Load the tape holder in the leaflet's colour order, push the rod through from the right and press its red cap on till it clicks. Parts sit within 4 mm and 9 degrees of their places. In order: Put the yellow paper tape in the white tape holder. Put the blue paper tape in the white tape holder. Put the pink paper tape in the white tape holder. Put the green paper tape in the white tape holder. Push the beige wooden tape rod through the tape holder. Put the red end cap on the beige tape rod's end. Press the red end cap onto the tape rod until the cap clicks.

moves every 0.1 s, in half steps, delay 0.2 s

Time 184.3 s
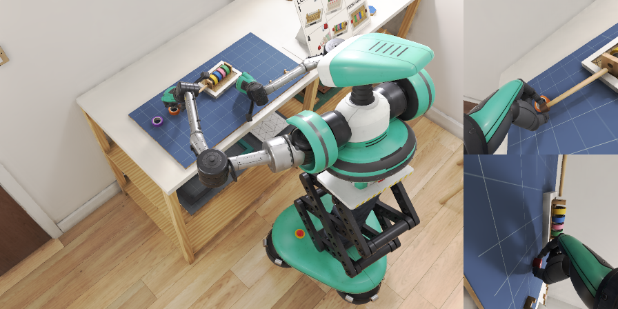C556 R515822552537564568412500548007t515532624i515563625m506543573r490540565l479539558e594776544 L444816520502600503573501432008t515470624i515439625m506455562r490457556l478458551e481770419

R503490500497500506500i502487497m500500497r500500497
R504476501493498516500i502487496m500500497l500500498
R506464503491498525500m500500497r500500497l500500498
R504462504490498532500
R503462511488500534500m500500497r500501497l500501498
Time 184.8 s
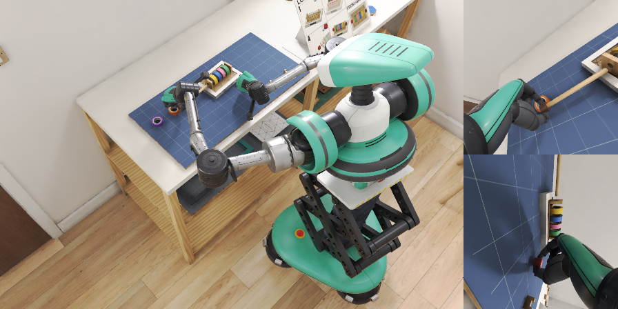C556 R516819552532568566412495548006t515532624i515563625m506544568r491540560l479540555e598775548 L444816520502600503573501432008t515470624i515439625m506455562r490457556l478458551e481770419

R501468518487500535500e541486536
R498476527488498534500m500500497r499501498l500501498e542478534
R497484534488498534500e544476533
R495490541487498535500e546486530
R495496544487498535500m500501499r500502499
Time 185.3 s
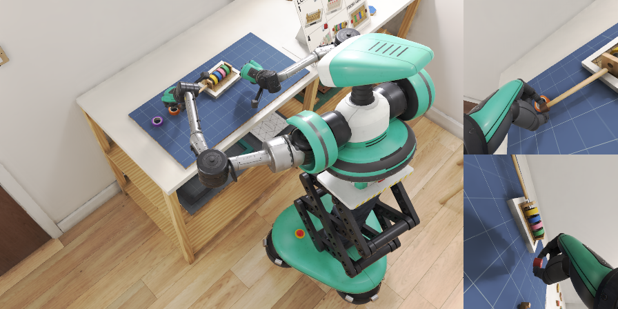C556 R515812556508580559416473548006t515532624i515563625m506544564r490541557l479541552e608771556 L444816520502600503573501432008t515470624i515439625m506455562r490457556l478458551e481770419

R495504541488498534500
R494512540488498534500
R496516538488498537500e539510520
R497520534488498537500e532474516
R497520525488498531500e514434506
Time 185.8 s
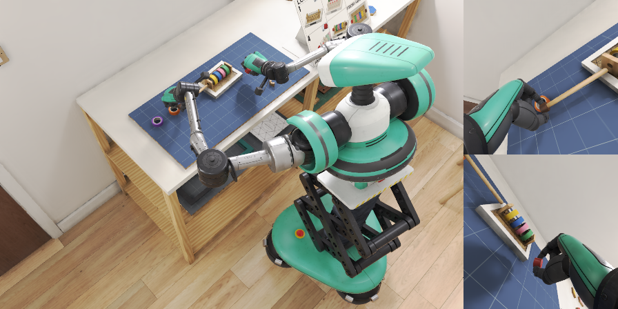C556 R513812566482584551427454551006t515532624i515563625m506545563r490543556l478541551e620774562 L444816520502600503573501432008t515470624i515439625m506455562r490457556l478458551e481770419

R497516520491498523500e496416493
R501514516494500514500e489434489
Re493466493
hold
hold
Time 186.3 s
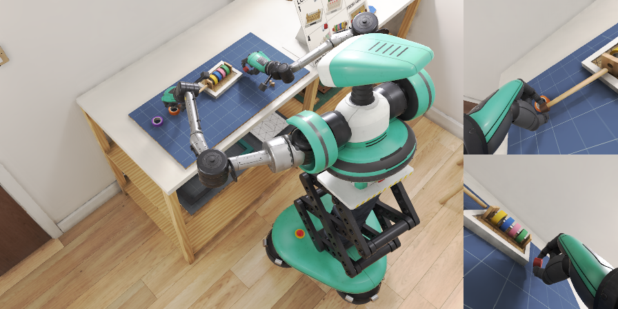C556 R512817572463581545438442553006t515532624i515563625m506545563r490543556l478541551e620759561 L444816520502600503573501432008t515470624i515439625m506455562r490457556l478458551e481770419

R500496500
hold
hold
R500498500
hold
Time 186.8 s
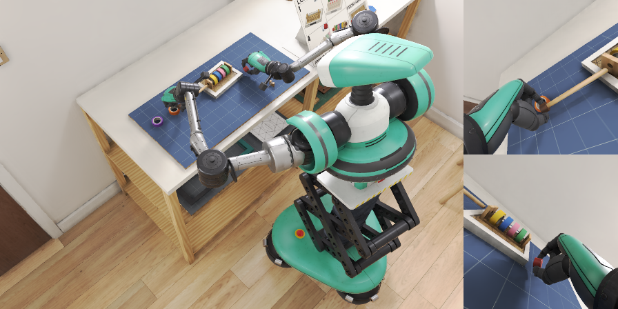C556 R512817572463581545438443554006t515532624i515563625m506545563r490543556l478541551e620759561 L444816520502600503573501432008t515470624i515439625m506455562r490457556l478458551e481770419

hold
L506500506499498499500
L510500513497496500500
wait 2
L503498500
L504498501
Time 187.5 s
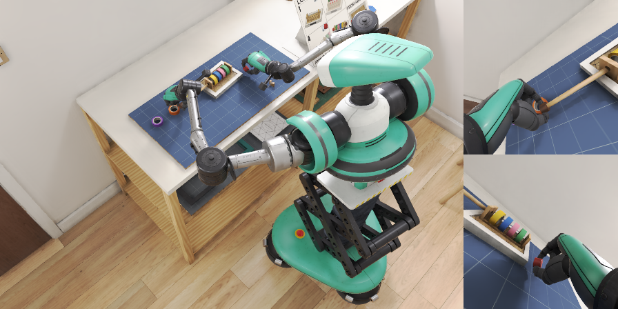C556 R512817572463581545438443554006t515532624i515563625m506545563r490543556l478541551e620759561 L445816522501600502574500433008t515470624i515439625m506455562r490457556l478458551e481770421

L504498504
L504500504
L506500506
L506498506
hold
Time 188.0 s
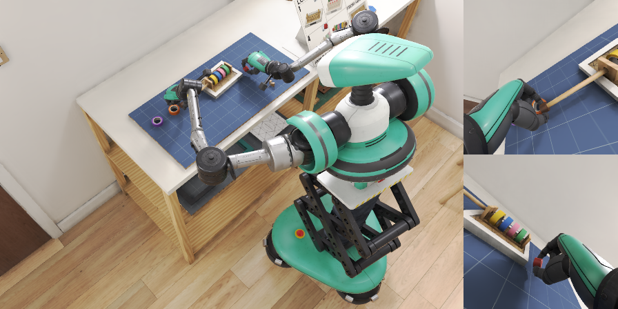C556 R512817572463581545438443553006t515532624i515563625m506545563r490543556l478541551e620759561 L446816523502600502574500433008t515470624i515439625m506455562r490457556l478458551e481770421

hold
hold
L511498511500498500500
L521498524501498501500
Rt503514496 L529498536e494492525
L534498540
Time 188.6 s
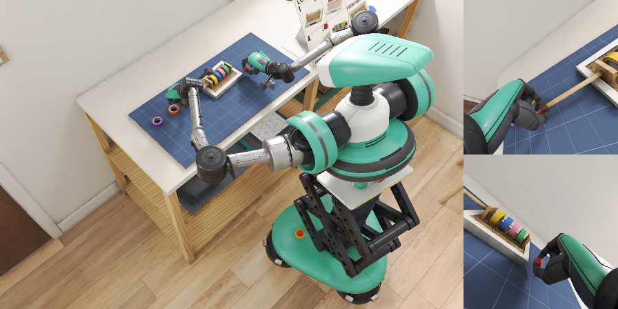C556 R512817572463581545438443553006t515532624i515563625m506545563r490543556l478541551e620759561 L448816526501600502575501433008t515470624i515439625m506455562r490457556l478458551e480770423

L536496543
L538500541
L538500541
L538500541
L534500537
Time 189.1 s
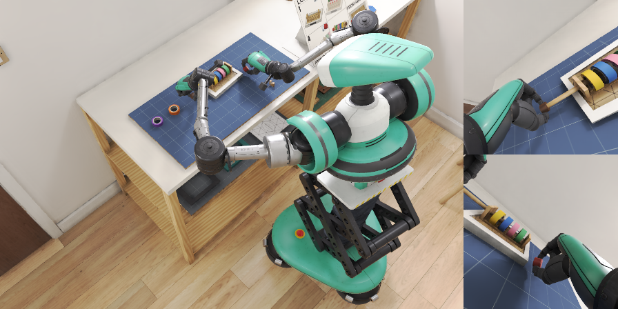C556 R512817572463581545438443553006t516532624i515563625m506545563r490543556l478541551e620759561 L458816536501600502575501434008t515470624i515439625m506455562r490457556l478458551e479769432

L528500531
L521498524
L517498517501500499500
Rt500514496 L508498509
hold
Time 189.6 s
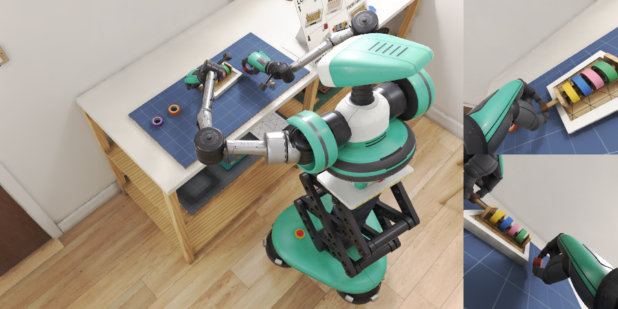C556 R512817572463581545438443553006t516532624i515563625m506545563r490543556l478541551e620759561 L464816543501600503575501434008t515470624i515439625m506455562r490457556l478458551e479769439

hold
hold
hold
L500502500501500499500
L500504503503502497500
L501504504
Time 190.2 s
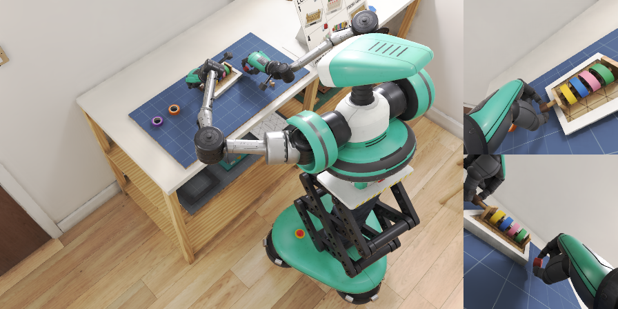C556 R512817572463581545438443553006t515532624i515563625m506545563r490543556l478541551e620759561 L465816544502600503575501434008t515470624i515439625m506455562r490457556l478458551e479769439

L503500506
L504500504
L504500504
L504500504
L506498506
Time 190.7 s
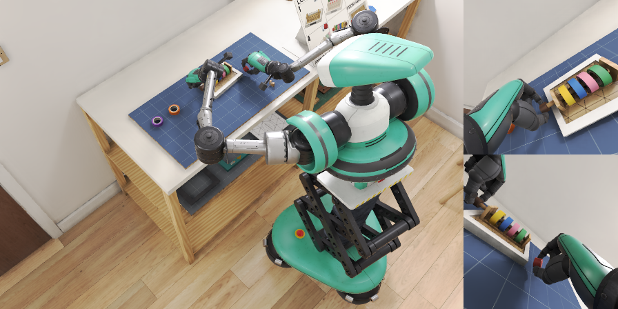C556 R512817572463581545438443553006t515532624i515563625m506545563r490543556l478541551e620759561 L465817545503600504574501433008t515470624i515439625m506455562r490457556l478458551e479770440

hold
hold
hold
R494496506489498503500 L504498507503500500500
R490494513477496503500 L511498514e500492511
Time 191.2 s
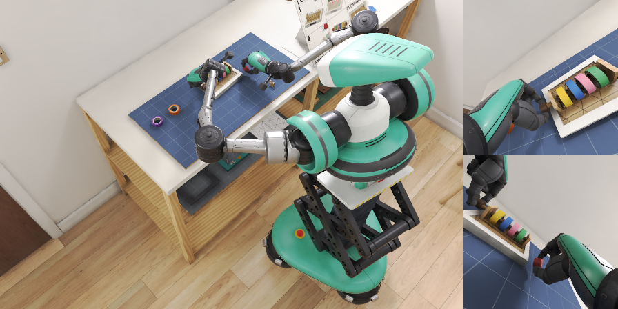C556 R512817572463581545438443553006t515532624i515563625m506545563r490543556l478541551e620759561 L466817546503600504574501433008t515470624i515439625m506455562r490457556l478458551e479770441

R487492518469494503500 L514498517
R486492520465492501500 L513496516
R486492520463492503500 L507498510
R484492515462490504500 L503498503
R484494515462490504500
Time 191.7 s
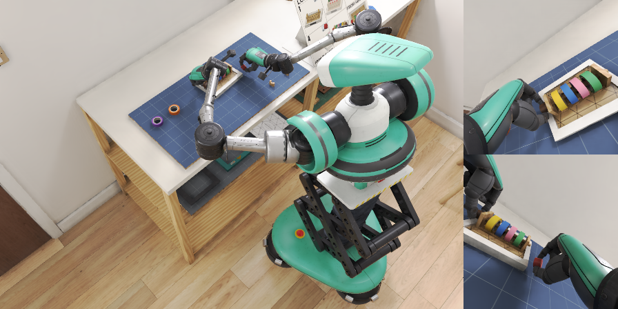C556 R509816576460589524437455563006t515532624i515563625m506545563r490543556l478541551e625759563 L469816549503600505574501433008t515470624i516439625m506455562r490457556l478458551e479769444

R483494520463492503500
R483496520463492503500
R483498517463492503500t503514495
R483498517463492503500
R483500517463492503500
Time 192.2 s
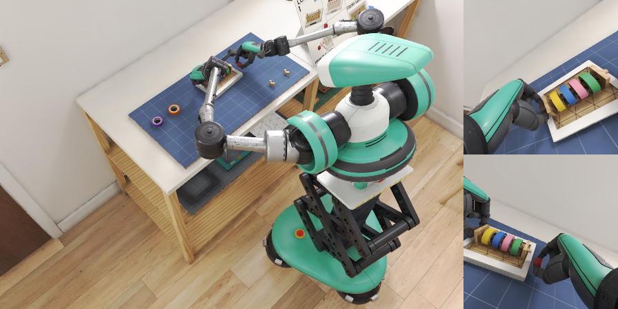C556 R505816579456589490433475569006t515532624i515563625m506545563r490543556l478541551e624758563 L469816549503600505574501433008t515470624i515439625m506455562r490457556l478458551e479769444

R482500515463494503500
R483502514465494504500
R486504511472494503500
R490504507479494501500t501513496
R494500503489496503500
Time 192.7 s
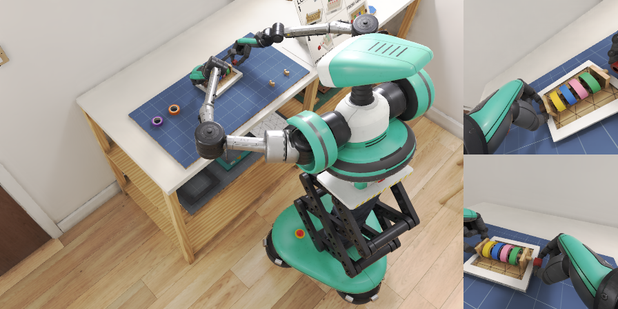C556 R500816582455579459429496570006t516533624i515563625m506545563r490543556l478541551e620769562 L469816549503600505574501433008t515470624i515439625m506455562r490457556l478458551e479769444

hold
R501500499
hold
hold
hold
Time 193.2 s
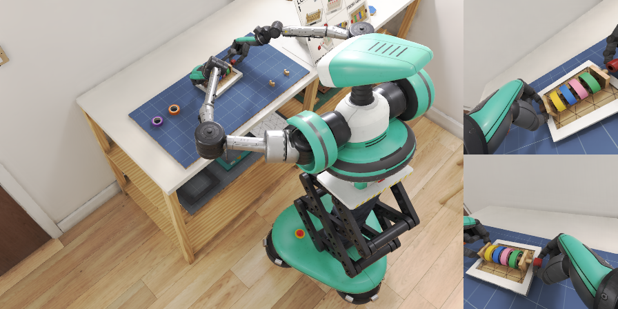C556 R499816582455576454427498569006t516533624i515563625m506545563r490543556l478541551e619772562 L469816549503600505574501433008t515470624i515439625m506455562r490457556l478458551e479769444

hold
hold
R503500500
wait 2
R500500500
hold
R499500499499500499500
R497500497499496499500
R494502497497494500500
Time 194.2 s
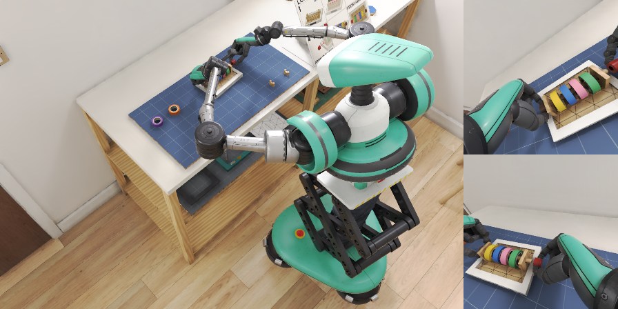C556 R499816582455577454427498569006t516533624i515563625m506545563r490543556l478541551e619772562 L469816549503600505574501433008t515470624i515439625m506455562r490457556l478458551e479769444

R494502497t500513496
R497502494499498501500
R497498494
R496498493
R493498493
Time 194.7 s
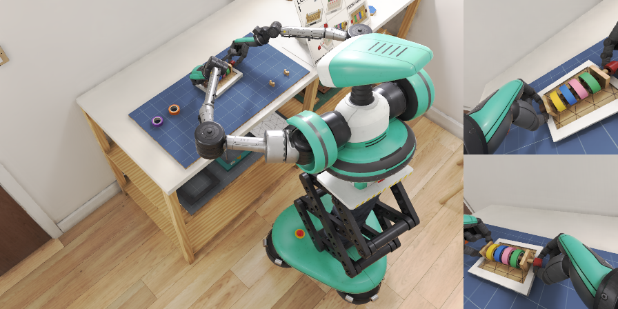C556 R498817581456576451425499566006t515533624i515563625m506545563r490543556l478541551e618774561 L469816549503600505574501433008t515470624i515439625m506455562r490457556l478458551e479769444

R494498494
R496498496
hold
hold
hold
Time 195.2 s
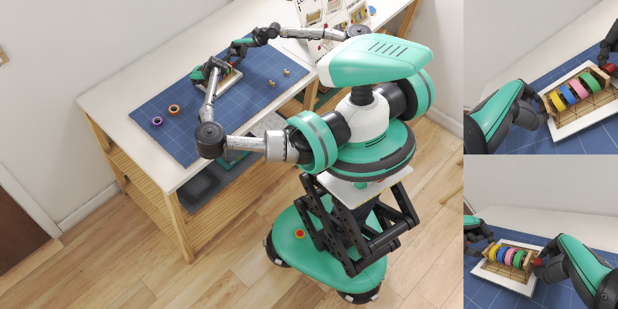C556 R496817580456576451425499567006t515533624i515563625m506545563r490543556l478541551e616774560 L469816549503600505574501433008t515470624i515439625m506455562r490457556l478458551e479769444

R499500496t503522492i504478492m500500501r500500501 Lt503476491i504521492m500500501r500501501l501501501
R496500493t504534484i506467483 L501500501t504464483i506532484
R492500491t505536483i507465482 L503500503t505463482i507534482
R492498491t505536482m500501499r499500500 L506498506i506535481r500499499
R493500490 L507498507t505464482l500499499
R492500489t508537482r500501499 L508498509
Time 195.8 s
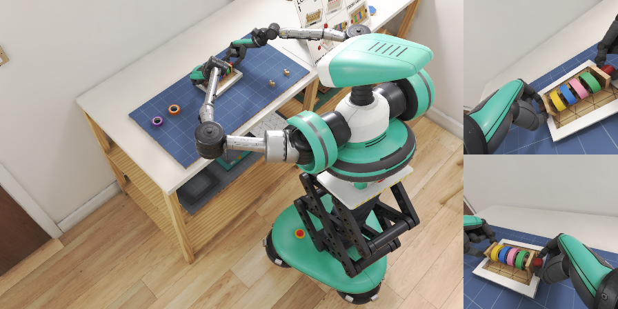C556 R495817579456576452425499567005t513533624i516561624m506545563r490543557l478541551e615774560 L469817549503600505574501433006t514468624i515439625m507455563r490457557l479459552e479769444

R492500486 L510498510501500499500
R490498484 L513498513
hold
hold
Lt510465483m500500499
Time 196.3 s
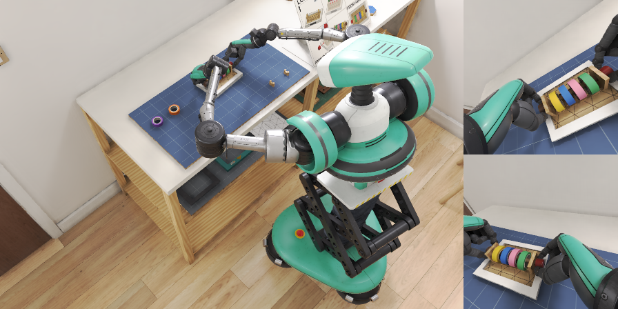C556 R495817579456576452426499567005t512533624i515561624m507545563r490543556l478541551e615773560 L470817550503600505575501434005t511467623i515438625m507455563r490457556l478458551e479769445

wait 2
R492500483t510537481i507467483 L511496509
R490500482 L513496510t511465483
R489500480 L514496511
R489500477 L515496513
Rt507536482 Lt508465483i507536480
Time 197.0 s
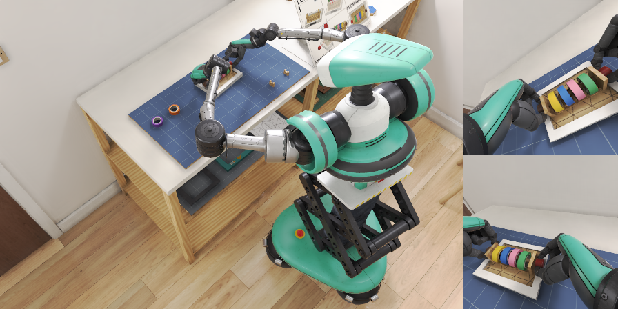C556 R495817579456576453426499567005t512534624i515562624m507545563r490543556l478541551e615773560 L470817550503600505575501434005t511467623i515438625m507455562r490457556l478458551e479769446

hold
Li507534481
hold
hold
R496500484t508530487i506472487 L510496504t506473488i505529486
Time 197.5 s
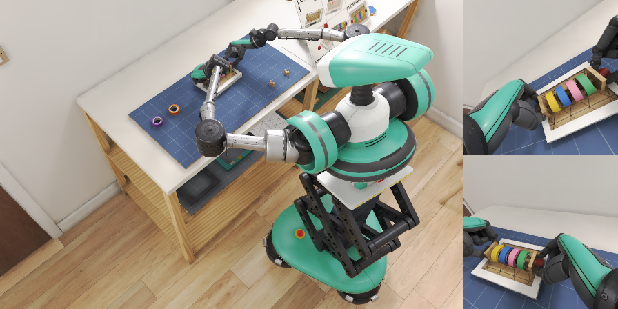C556 R494817578456576453426499568005t511534623i515562624m507545563r490543556l478541551e615773560 L470817551503600505576501435001t512464622i516441624m507455562r490457556l478458551e479769446

R500500489t507525490i504476490e499498499 L504496501t506477491i505525489
R501500493t507522492i504479492 L501496499t505480493i504522491
R501496496t504520493i500481493 L501496499t505482494i504519493
Rt499518494i495484494 Lt504483494i503516494
Rt502517494i500485495 L503498500t503485495i502515495
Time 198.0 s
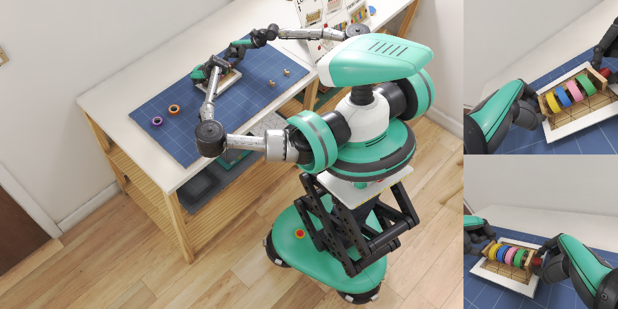C556 R495817578456576452426499567006t514533624i518562625m506545563r490543556l478541551e615773560 L469817550503600506575501434003t513466623i517442625m507455562r490457556l478458551e479768445

Rt503517495i502486496 Lt501486495i500515495
Rt503516495 Lt502486496i501514495
Rt503515495i502486495 L501498499t502486496
Rt502510497i501491497 Lt502487496i502513495
Rt502505499i501495499
